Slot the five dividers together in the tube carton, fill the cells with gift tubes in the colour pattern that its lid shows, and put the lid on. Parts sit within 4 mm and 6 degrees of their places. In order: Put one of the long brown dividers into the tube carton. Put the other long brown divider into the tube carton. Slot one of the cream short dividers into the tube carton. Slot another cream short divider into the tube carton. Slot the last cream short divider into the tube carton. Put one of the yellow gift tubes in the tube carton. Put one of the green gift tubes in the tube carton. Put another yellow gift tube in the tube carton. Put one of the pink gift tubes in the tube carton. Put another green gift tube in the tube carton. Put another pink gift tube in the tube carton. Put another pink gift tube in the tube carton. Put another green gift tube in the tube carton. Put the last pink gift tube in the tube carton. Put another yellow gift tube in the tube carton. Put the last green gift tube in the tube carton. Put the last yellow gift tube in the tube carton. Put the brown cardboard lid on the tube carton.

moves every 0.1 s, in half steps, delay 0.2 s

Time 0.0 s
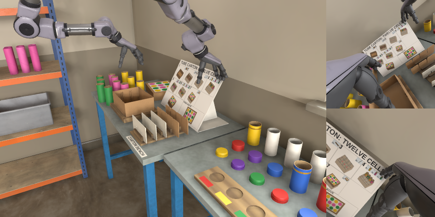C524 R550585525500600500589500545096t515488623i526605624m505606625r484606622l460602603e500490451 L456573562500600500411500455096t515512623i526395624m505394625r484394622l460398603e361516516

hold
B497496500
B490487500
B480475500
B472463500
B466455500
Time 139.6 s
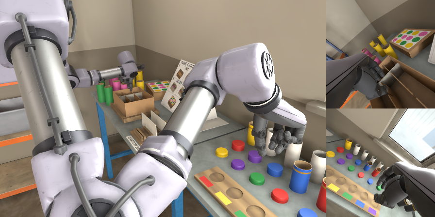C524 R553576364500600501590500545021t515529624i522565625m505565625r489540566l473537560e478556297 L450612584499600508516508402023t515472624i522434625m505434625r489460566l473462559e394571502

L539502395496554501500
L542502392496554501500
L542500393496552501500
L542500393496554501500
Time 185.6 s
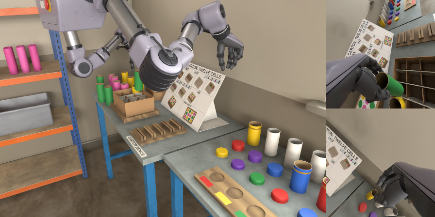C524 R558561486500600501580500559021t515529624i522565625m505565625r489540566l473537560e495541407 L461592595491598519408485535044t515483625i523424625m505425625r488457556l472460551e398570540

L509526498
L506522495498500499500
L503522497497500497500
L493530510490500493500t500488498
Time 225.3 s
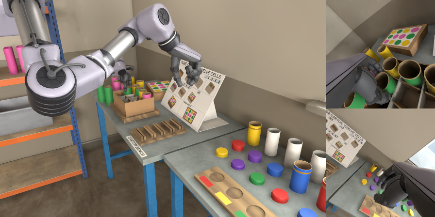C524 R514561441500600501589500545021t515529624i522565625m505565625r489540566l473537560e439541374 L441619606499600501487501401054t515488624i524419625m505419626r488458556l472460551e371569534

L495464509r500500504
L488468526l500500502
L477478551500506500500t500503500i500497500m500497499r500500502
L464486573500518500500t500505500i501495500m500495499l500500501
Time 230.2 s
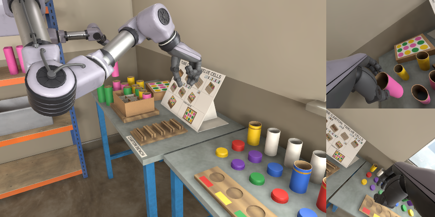C524 R514561441500600501589500545021t515529624i522565625m505565625r489540566l473537560e439541374 L415585657499600503423501436044t515483624i523424625m505424625r488458556l472461551e329535594

L547500389506550502500
L548500387506550502500
L547500389506552502500
L549500389506552502500
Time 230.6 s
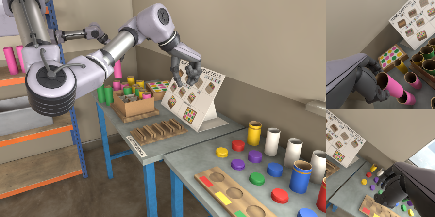C524 R514561441500600501589500545021t515529624i522565625m505565625r489540566l473537560e439541374 L424583638499600508405502468044t515483624i523424625m505424625r488458556l472461551e328538591

L547502389508552502500
L547500391508552502500
L541500402507556504500t500489498r500499500l500499499
L537502417507556504500
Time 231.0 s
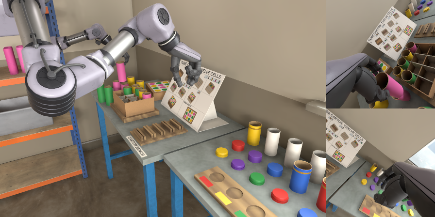C524 R514561441500600501589500545021t515529624i522565625m505565625r489540566l473537560e439541374 L433583616501599514400501503044t515483624i523424625m505424625r488458556l472461551e335551580

L533504424506546502500
L532506426504532501500
L527510435501518502500
L522512454
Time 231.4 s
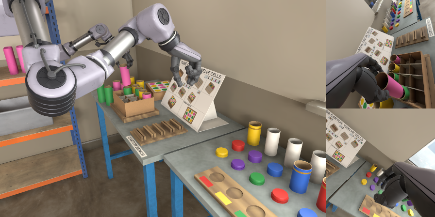C524 R514561441500600501589499545021t515529624i522565625m505565625r489540566l473537560e439541374 L441584598505598518408498538044t514483624i523424625m505424625r488457556l472460550e349562567

L509510476
L503504490
hold
hold
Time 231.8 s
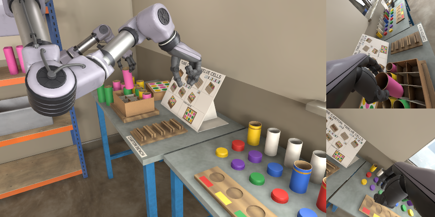C524 R514561441500600501589499545021t515529624i522565625m505565625r489540566l473537560e439541374 L445586587506598519411497546044t514483624i523424625m505424625r488457556l472460550e358567554

L499510502501500498500
L497522503501500496500
L498536506
L502542509
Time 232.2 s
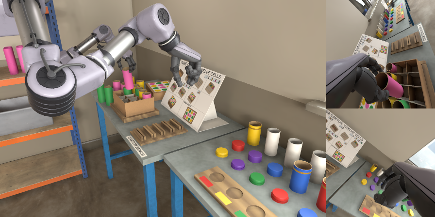C524 R514561441500600501589499545021t515529624i522565625m505565625r489540566l473537560e439541374 L445586587506598519411497545044t514483624i523424625m505424625r488457556l472460550e358567554

L505542510
L502538507
L498530499
L497526491
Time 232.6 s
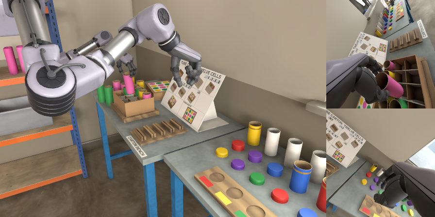C524 R514561441500600501589499545021t515529624i522565625m505565625r489540566l473537560e439541374 L445594589507598519411498545044t514483624i523424625m505424625r488457556l472460550e356567553

L497522489498500499500
L498524493496500501500
L504528514486500504500
L511538533477500508500
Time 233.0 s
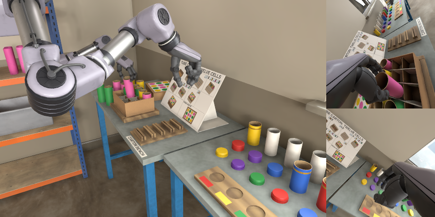C524 R514561441500600501589500545021t515529624i522565625m505565625r489540566l473537560e439541374 L445600588507598518411498546044t514483624i523424625m505424625r488457556l472460550e355568551

L513550539475500507500t502488499m500504500
L509560528480500505500
L503564511489500503500
L501554504
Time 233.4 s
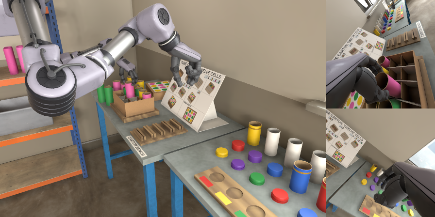C524 R515561441500600501589499545021t515529624i522565625m505565625r489540566l473537560e439541374 L447608592503600506411500546044t514483624i523424625m505424625r488457556l472460550e358566559

L500532500
hold
hold
Lt501492499i500505499m500504499
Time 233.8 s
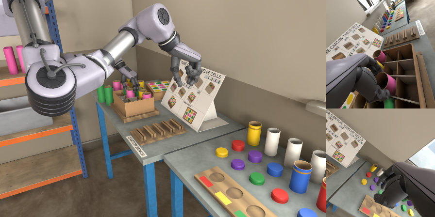C524 R514561441500600501589499545021t515529624i522565625m505565625r489540566l473537560e439541374 L447619594502600500411501546044t515483624i523424625m505424626r488457556l472460550e361565560

Lt500497500i500502500m500501500
L500502500t500501500i500499500m500499500
hold
Lt500501500i500499500m500499500
Li500499500m500499500
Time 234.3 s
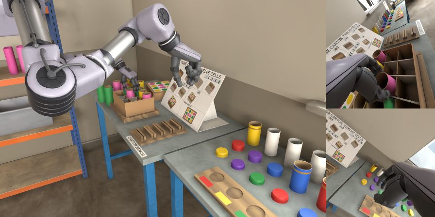C524 R514561441500600501589499545021t515529624i522565625m505565625r489540566l473537560e439541374 L447619594502600501411501546046t515484625i523422625m505423626r488457556l472460550e361565560

Lt500503500i500497500m500497500
Lt500504500i500496500m500496500r500501503l500501503
Lr500501505l501502505
Li500499500r500501505l501503506
L500496500r500501505l500502505
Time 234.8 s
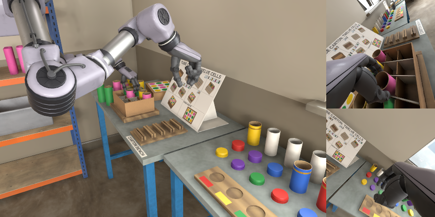C524 R514561441500600501589500545021t515529624i522565625m505565625r489540566l473537560e439541374 L447619594502600501411501546052t515487625i524419625m505420626r488457557l472460551e361565560

L500482500r500501504l500500504
L499468502t500501500i500499500m500498500r500502504
L494464515t500505500i500495500m500495500l500500502
L488472534
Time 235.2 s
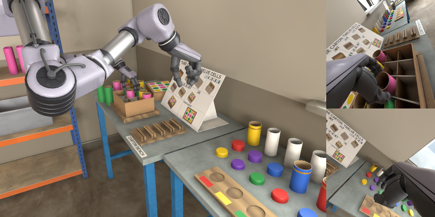C524 R514561441500600501589500545021t515529624i522565625m505565625r489540566l473537560e439541374 L447618594502600501411501546055t515488625i524418625m505418626r489459563l473463558e361565560

L476480560499498502500r500500501
L471488579499494502500
L465494590499492502500
L464500594499492502500
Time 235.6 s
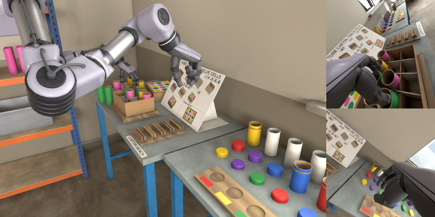C524 R514561441500600501589499545021t515529624i522565625m505565625r489540566l473537560e439541374 L444612600501600501411501545064t515493625i524414625m505414626r489460566l473463560e358563566

L465504590499494502500
L469506583500494500500
L476510560
L482512539
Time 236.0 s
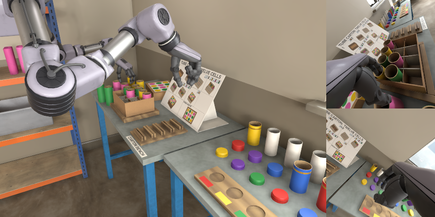C524 R514561441500600501589499545021t515529624i522565625m505565625r489540566l473537560e439541374 L437611618500600500409500541065t515493625i524413625m505413626r489460566l473463560e356556579

L493510517
L498504508
hold
hold
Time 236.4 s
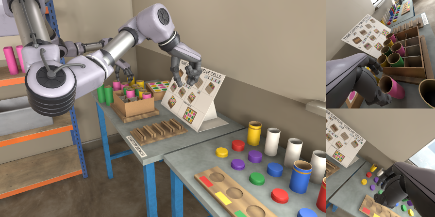C524 R514561441500600501589500545021t515529624i522565625m505565625r489540566l473537560e439541374 L434613628500600500408500539065t515493625i524413625m505413626r489460566l473463560e356552583

hold
hold
L501514498
L501526498t500499500i500502500m500502500
L501530498t500495500i499506500m500505500
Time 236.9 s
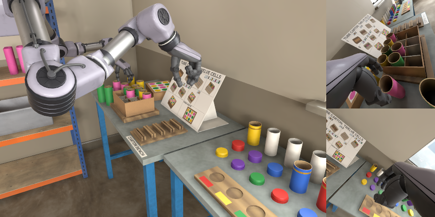C524 R514561441500600501589499545021t515529624i522565625m505565625r489540566l473537560e439541374 L434614628500600500408500539065t515493625i524413625m505413626r489460566l473463560e356552583

L500526500t500492500i499509500m500509500
L500520500t500489500i499510500m500510500
L500512500t500489500i499511500m500511500
Lt500490500i500505500m500506500
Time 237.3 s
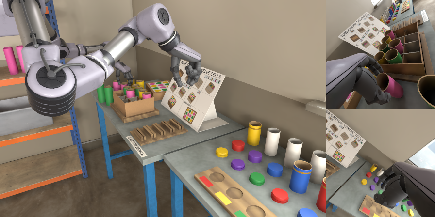C524 R514561441500600501589499545021t515529624i522565625m505565625r489540566l473537560e439541374 L434619627500600500408500539052t515488625i523420625m505420626r489460566l473463560e359553582

Lt500499500i500501500m500501499
Lt501494498i500502499m500503498r500500498l500500498
Lt501490498i500505499m500505498r500500497
Lt501489498l500500497
Lt501488499i500506500m500507499r500500497
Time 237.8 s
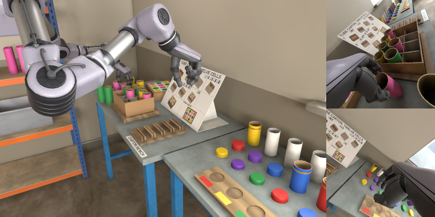C524 R514561441500600501589499545021t515529624i522565625m505565625r489540566l473537560e439541374 L434620628500600500408500539045t515485625i523424625m505424625r489460566l473463559e360553582

Lr500500497l500500498
Ll500500498
L500500500r500500497l500500498
L500486500
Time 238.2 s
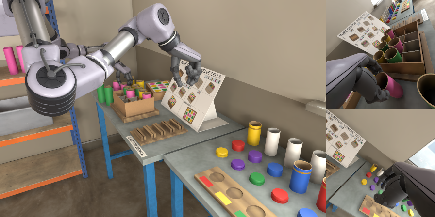C524 R514561441500600501589499545021t515529624i522565625m505565625r489540566l473537560e439541374 L434620628500600500408500539044t515484624i523425626m505425626r489460562l473463556e360553582

L500464500i500506499r500499497l500499498
L500434500
L501410498
L504392495r500499498l500499498
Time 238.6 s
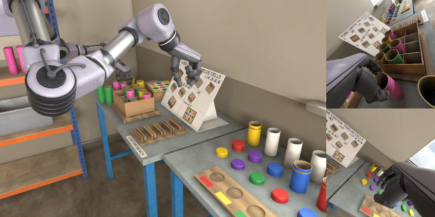C524 R514561441500600501589500545021t515529624i522565625m505565625r489540566l473537560e439541374 L434617627500600500408500539044t515484624i523425626m505425626r489460559l473462554e358553582

L505386489
L506396479
L510414465502502499500r500499499l500499499
L518442447504504499500
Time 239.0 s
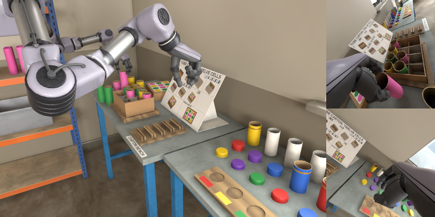C524 R514561441500600501589499545021t515529624i522565625m505565625r489540566l473537560e439541374 L434597626500600501408500539044t515484625i523425626m505425626r488458556l473461552e350548588

L526474426507504498500
L532494405507504496500
L534500391509504497500
L537502390511504497500
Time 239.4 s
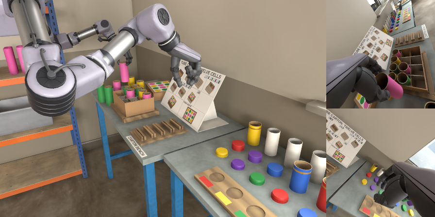C524 R514561441500600501589500545021t515529624i522565625m505565625r489540566l473537560e439541374 L438584617501600504409499541044t515484625i523425626m505425626r488457555l472460551e347549587

L539502388514504496500
L536504392512504495500
L533504395511506497500
L527508414509504498500
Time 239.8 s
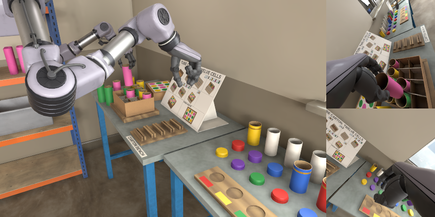C524 R514561441500600501589500545021t515529624i522565625m505565625r489540566l473537560e439541374 L445584595504599513410498543044t515484625i523425626m505425626r488457555l472460551e356563566

L521510435
L511512464
L505506485
L503502497
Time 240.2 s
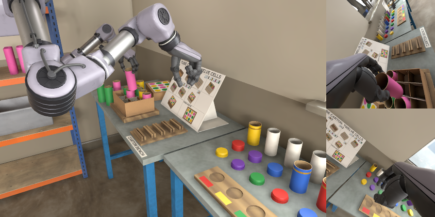C524 R515561441500600501589500545021t515529624i522565625m505565625r489540566l473537560e439541374 L451585577507598518411498545044t515484625i523425626m505425626r488457555l472460551e368569539

hold
hold
L500510500
L500522500
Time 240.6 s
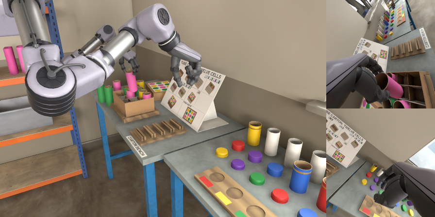C524 R514561441500600501589499545021t515529624i522565625m505565625r489540566l473537560e439541374 L452586575506598518411497545044t515484625i523425626m505425626r488457555l472460551e370569535

L501536502
L502542507502502501500
L503544509
L502540509
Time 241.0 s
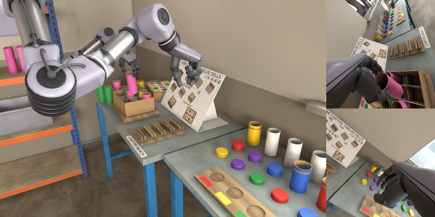C524 R514561441500600501589500545021t515529624i522565625m505565625r489540566l473537560e439541374 L452590575506598518411497545044t515484625i523425626m505425626r488457555l472460551e369570535

L500532500
L496524493
L497520489498500499500
L498522493494500500500
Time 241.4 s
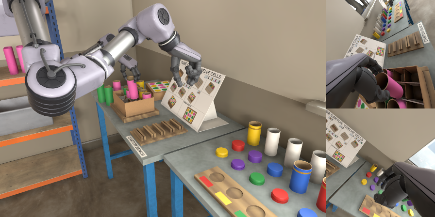C524 R514561441500600501589499545021t515529624i522565625m505565625r489540566l473537560e439541374 L452598576506598519411497546044t515484625i523425626m505425626r488457555l472460551e367570535

L505530512486500504500
L509538532477500508500
L512550537477498508500
L508562529479498506500
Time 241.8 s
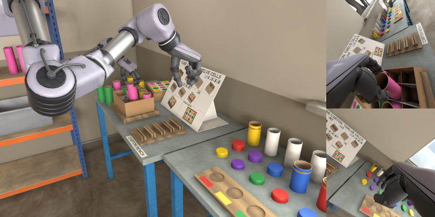C524 R514561441500600501589500545021t515529624i522565625m505565625r489540566l473537560e439541374 L452603575505599514411498546044t515484625i523425626m505425626r488457555l472460551e366570537

L503564511
L501554504496500501500
L501530498
hold
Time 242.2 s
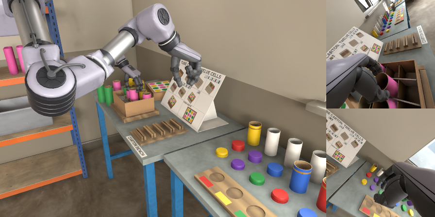C524 R514561441500600501589499545021t515529624i522565625m505565625r489540566l473537560e439541374 L453615581500600500411500546044t515484625i523425626m505425626r488457555l472460551e368568548

hold
L499500502
Lt500491499i500504499m500504499
Lt500497500i500501500m500501500
Lt500501500i500499500m500499500
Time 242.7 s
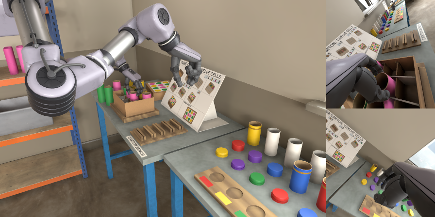C524 R514561441500600501589500545021t515529624i522565625m505565625r489540566l473537560e439541374 L453619581500600500411500546044t515484625i523425626m505425626r488457555l472460551e368568548

hold
Lt500501500i500499500m500499500
Lt500501500i500499500m500499500
Lt500503500i500497500m500497500
Lt500504500i501494500m500494500r500501503l500501502
Lt500503500r500501505l501502505
Lt501500500i500497500m500497500r500500506l501502506
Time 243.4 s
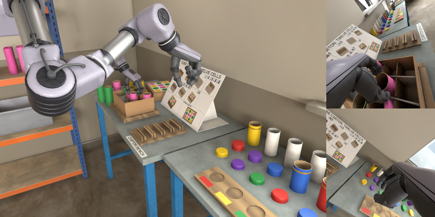C524 R514561441500600501589500545021t515529624i522565625m505565625r489540566l473537560e439541374 L453619581500600500411500546049t515487625i523423626m505422626r488457555l472460551e368568548

L501498498r500501506l500501505
L500482500t500499500r500501505l500500504
L498466501r500502504
L483462514
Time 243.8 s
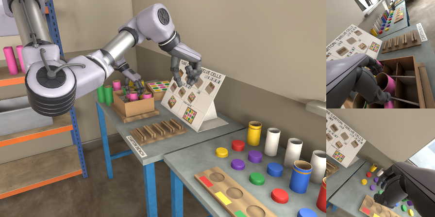C524 R514561441500600501589500545021t515529624i522565625m505565625r489540566l473537560e439541374 L454619581500600500411500546056t515489625i524418626m505418626r488458562l473462557e368568548

L462474529t500502500i500498500m500498500
L438484548500504500500t500505500i500495500m500495500
L421490562500508500500
L413494570500508500500
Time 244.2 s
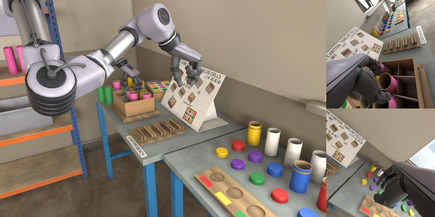C524 R515561441500600501589499545021t515529624i522565625m505565625r489540566l473537560e439541374 L450612583500600500411500546056t515489625i524418626m505417626r489460566l473462559e364568551

L408496573498508501500
L409500569498508501500
L411502570500508500500
L413504568500506500500
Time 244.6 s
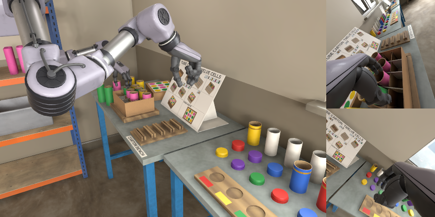C524 R514561441500600501589500545021t515529624i522565625m505565625r489540566l473537560e439541374 L433611596500600500414500550065t515493625i524413626m505413626r489460566l473462559e346561568

L419506562500504500500
L437510550
L459514532
L481510515
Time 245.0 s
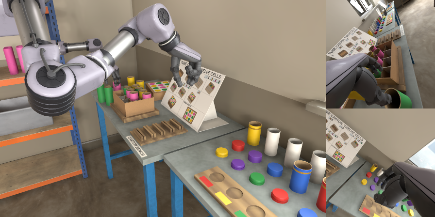C524 R514561441500600501589499545021t515529624i522565625m505565625r489540566l473537560e439541374 L415612610500600500416500554065t515493625i524413626m505413626r489460566l473462559e330548582

L493504504
L498500501500502500500
hold
hold
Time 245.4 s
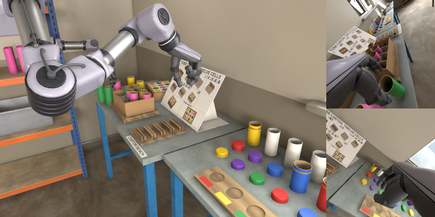C524 R514561441500600501589500545021t515529624i522565625m505565625r489540566l473537560e439541374 L410613614500600500416500554065t515493625i524413626m505413626r489460566l473462559e327544585

L501514498
L501526496t500499500i500501500m500502500
L501530496t500495500i500504500m500505500
L500526500t500492500i499508500m500509500
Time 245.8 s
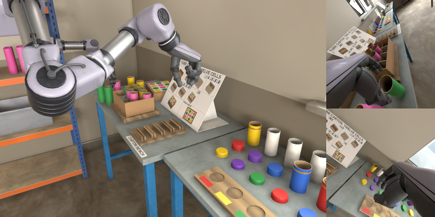C524 R514561441500600501589499545021t515529624i522565625m505565625r489540566l473537560e439541374 L410614615500600500416500555065t515493625i524413626m505413626r489460566l473462559e328544585

L499518502t500490500i499510500m500510500
L502510501t500490500i499511500m500511500
Lt500490500i500505500m500506500
L500502500t500501499i500501499m500502499
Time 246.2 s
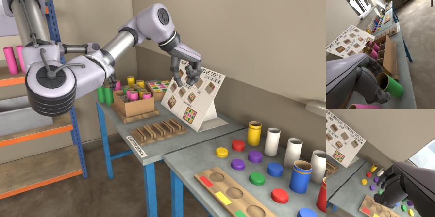C524 R514561441500600501589499545021t515529624i522565625m505565625r489540566l473537560e439541374 L410620614500600500417500555050t515486625i523420626m505421626r489460566l473462559e331548582

Lt501496499i500502499m500503498
Lt501491498i500505499m500505498r500500498l500500498
Lt501487499i500505500m500505499r500500497
Lm500505499l500500497
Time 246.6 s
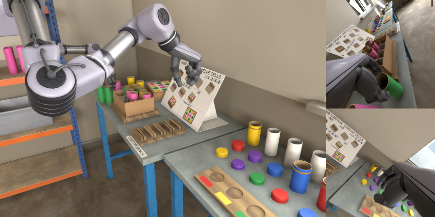C524 R514561441500600501589499545021t515529624i522565625m505565625r489540566l473537560e439541374 L410620614500600500416500555046t515485624i523424625m505425625r489460566l473462559e331548582

Li500506500m500506499r500500497
Lm500507498r500500497l500500498
Ll500500498
L500496500i500506499r500499497l500500498
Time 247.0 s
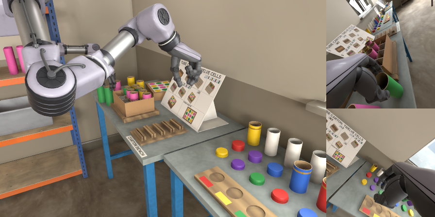C524 R514561441500600501589500545021t515529624i522565625m505565625r489540566l473537560e439541374 L410620614500600500416500555044t515484625i523424626m505425625r489460562l473462556e331548582

L500476500
L500448500m500506499r500499497l500499498
L504418499
L509398492
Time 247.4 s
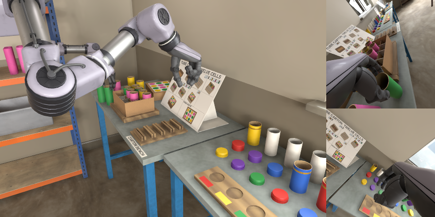C524 R514561441500600501589500545021t515529624i522565625m505565625r489540566l473537560e439541374 L410618614500600500416500555044t515484625i523425626m505425625r488459559l473462554e330547583

L518392480r500499499l500499498
L528396469
L544414450499496496500
L559436434502494492500
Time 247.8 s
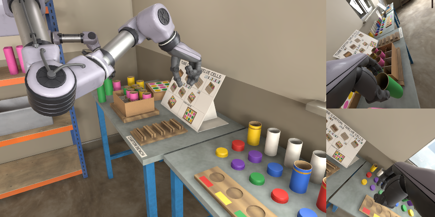C524 R514561441500600501589499545021t515529624i522565625m505565625r489540566l473537560e439541374 L412599612500600501416500555044t515484625i523425626m505425626r488459557l473461552e323534592

L571466421503494490500
L577488416503494490500
L579498415503494490500
L577500416503494490500
